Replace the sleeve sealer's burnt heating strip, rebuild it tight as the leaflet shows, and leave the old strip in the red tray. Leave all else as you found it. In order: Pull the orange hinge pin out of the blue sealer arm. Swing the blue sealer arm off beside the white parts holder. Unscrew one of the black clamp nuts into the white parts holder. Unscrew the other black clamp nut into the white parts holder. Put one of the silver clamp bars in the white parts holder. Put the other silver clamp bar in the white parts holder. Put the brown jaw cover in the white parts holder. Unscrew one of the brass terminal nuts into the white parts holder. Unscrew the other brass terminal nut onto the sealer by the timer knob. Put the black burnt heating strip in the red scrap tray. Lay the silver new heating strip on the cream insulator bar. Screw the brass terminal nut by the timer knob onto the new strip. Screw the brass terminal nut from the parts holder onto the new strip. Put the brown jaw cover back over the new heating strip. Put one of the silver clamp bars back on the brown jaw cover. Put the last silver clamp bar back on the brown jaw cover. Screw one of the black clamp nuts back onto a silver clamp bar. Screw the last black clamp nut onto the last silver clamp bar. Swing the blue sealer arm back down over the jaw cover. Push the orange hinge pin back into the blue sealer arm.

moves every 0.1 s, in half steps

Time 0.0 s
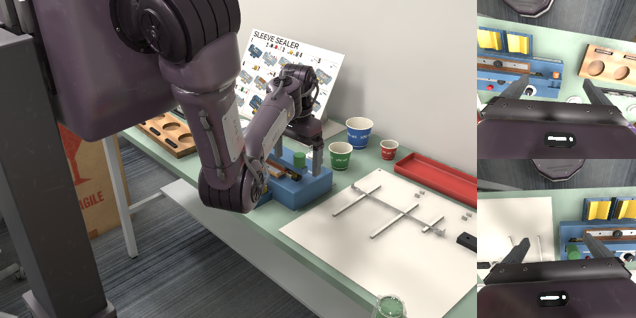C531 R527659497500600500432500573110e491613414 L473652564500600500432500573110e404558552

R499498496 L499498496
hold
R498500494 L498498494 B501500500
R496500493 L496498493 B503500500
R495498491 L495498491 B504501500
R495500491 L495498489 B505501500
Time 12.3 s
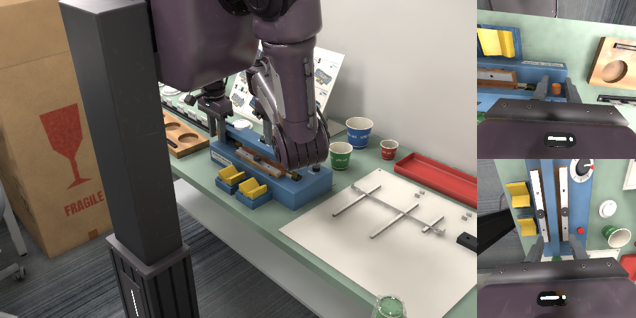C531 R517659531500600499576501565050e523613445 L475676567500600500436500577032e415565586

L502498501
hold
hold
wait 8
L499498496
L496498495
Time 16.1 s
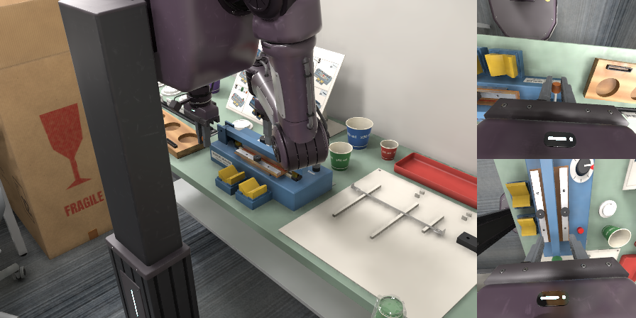C531 R517659531500600499576501565050e523613445 L466676559500600500436500577017e409563584

hold
hold
hold
R494500502502500501503 L498496499
R488502508502500499497 L494494500
R481504514500500500500 L492492502
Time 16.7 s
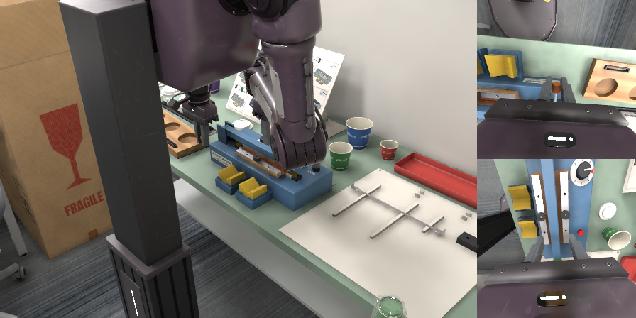C531 R516660532500600500576500564050e522613446 L465675559500600500436500577017e408562584

R477504520500500500493 L490492503
R468504526 L487490504
R465506529500502500494 L483488507
R469510528 L483488507
R473514523 L485488505
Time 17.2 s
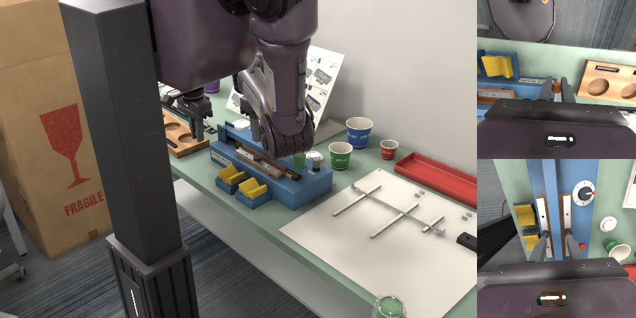C531 R507663540500600499577501564040e518612454 L461673561500600500436500577017e404558583

R485510511 L492492500
R494502502
R501500498502500499497e496502493
R501508496 L499496498
R499520496 L494494502
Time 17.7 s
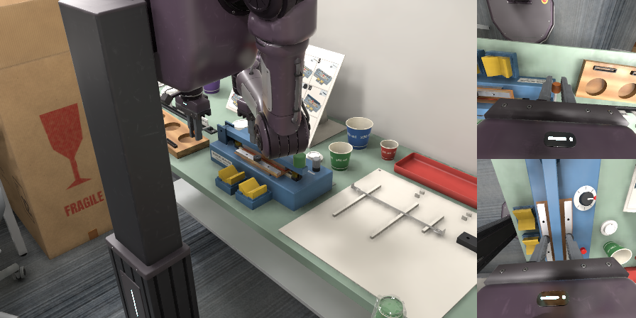C531 R506664541500600500577500564037e515612454 L460672562500600500436500577017e403557583

R498520499 L490494503
R498512499 L492494500
R499506498
hold
L501498498
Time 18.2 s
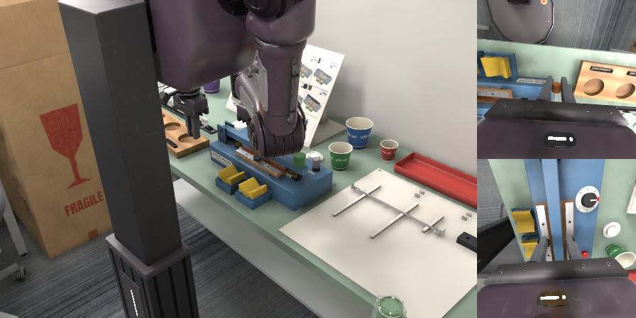C531 R506668542500600500577500564037e513612454 L459671562500600500436500577017e402556583

hold
hold
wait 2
R499500498500500500503e499502496
R499502498
R501508498500500500497
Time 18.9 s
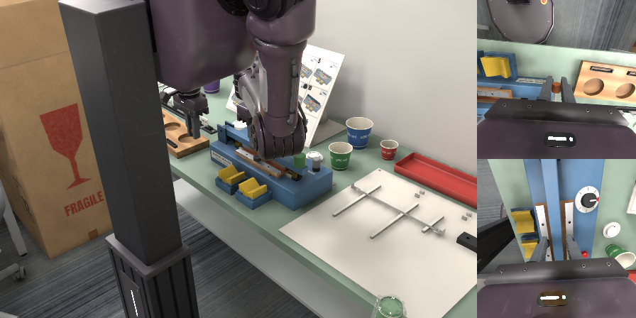C531 R506668542500600500577500564039e514613453 L459671562500600500436500577017e401556583

R499514498
R499516498
R500510500
R499502498
Re501500496
